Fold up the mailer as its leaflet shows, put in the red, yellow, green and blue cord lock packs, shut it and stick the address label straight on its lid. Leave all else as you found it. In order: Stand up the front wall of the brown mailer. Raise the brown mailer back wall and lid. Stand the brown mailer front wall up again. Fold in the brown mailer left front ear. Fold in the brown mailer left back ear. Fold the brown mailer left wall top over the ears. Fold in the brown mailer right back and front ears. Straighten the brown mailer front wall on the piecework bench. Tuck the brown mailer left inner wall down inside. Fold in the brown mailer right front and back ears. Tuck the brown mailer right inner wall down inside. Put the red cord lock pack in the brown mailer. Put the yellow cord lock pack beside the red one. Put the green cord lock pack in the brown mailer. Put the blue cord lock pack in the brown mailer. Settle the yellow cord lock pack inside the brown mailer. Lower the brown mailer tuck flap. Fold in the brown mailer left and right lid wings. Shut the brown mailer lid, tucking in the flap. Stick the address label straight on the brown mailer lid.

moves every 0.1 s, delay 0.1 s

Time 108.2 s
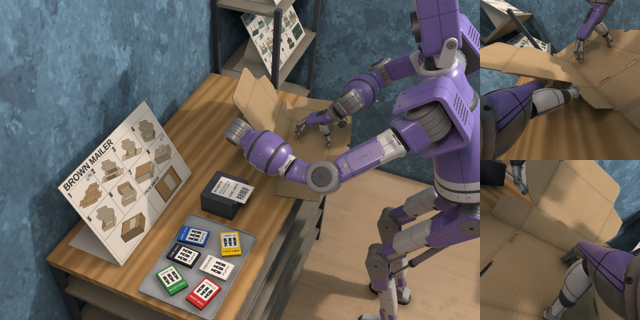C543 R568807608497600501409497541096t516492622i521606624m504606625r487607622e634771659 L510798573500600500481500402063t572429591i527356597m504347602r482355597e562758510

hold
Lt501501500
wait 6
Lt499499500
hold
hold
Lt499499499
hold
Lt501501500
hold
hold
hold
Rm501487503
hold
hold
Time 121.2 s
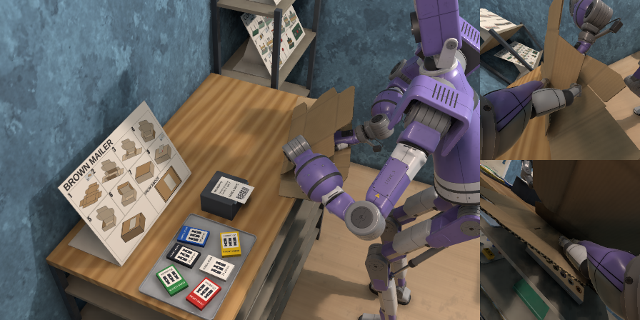C543 R583822600466594503406466510029t555604574i526642598m504653602r482644598e657775664 L552801560500600503484503401068t575432585i522351589m504347602r482355597e586764475

Ri500497503r501497503 L501502501496502500500
Ri501497503 L499502501496504500500
L497503501497506500500
Rr501497503 L496503502497507500500
R502511500 L495502502497508500500
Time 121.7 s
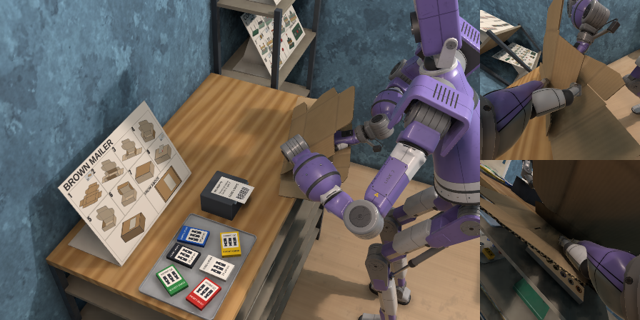C543 R583822600467594503406466510030t555604574i527643597m504654602r482645598e657775664 L551801561500600503481503402068t575432584i522351589m504347602r482355597e584764477

Ri500497503 L495502501497507500500
Rr501497504 L495502501497507500500
L494502501497507500500
L495502501497506500500t498496499
L497502500498504501500t498496499
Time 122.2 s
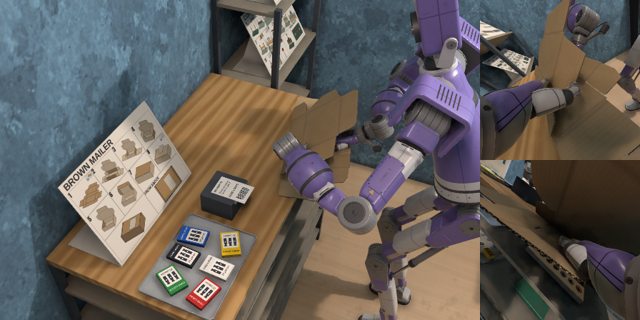C543 R583823600466594503406466510030t555604574i527643597m505654601r482645597e657776664 L549801561500600502470502405067t576431583i522351589m504347602r482355597e581764481

Lt498496499
Rm501485514
L499500500500500500500
hold
hold
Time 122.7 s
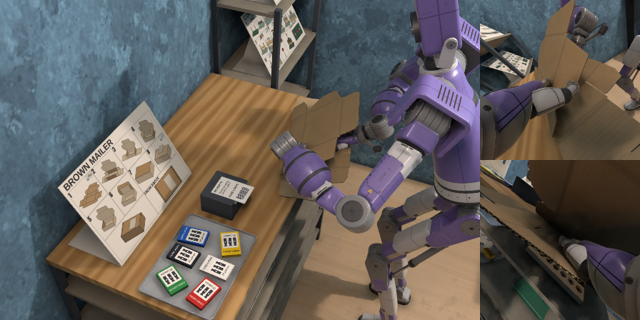C543 R583823600466594503406466510030t555604574i527643597m504654601r482645597e657776664 L548801562501600503467503405061t573426581i524353592m504347602r482355597e580764482

R502510500
hold
L499502499
L498504498498502501500
Rm501485515 L498505497496503501500
L498505497
R502511500m501484515 L499504498498502501500
hold
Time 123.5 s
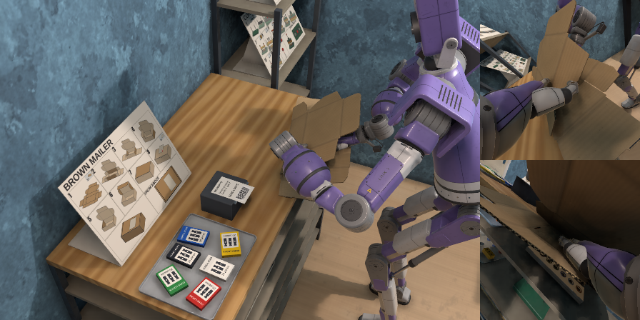C543 R583822600466594503406466510030t555604574i527643597m504654601r482645597e657776664 L548801561500600501466501406061t573425581i524351590m504347602r482355597e580764482

Ri500497504
Rr500496503
hold
Ri500498503
Ri500498502
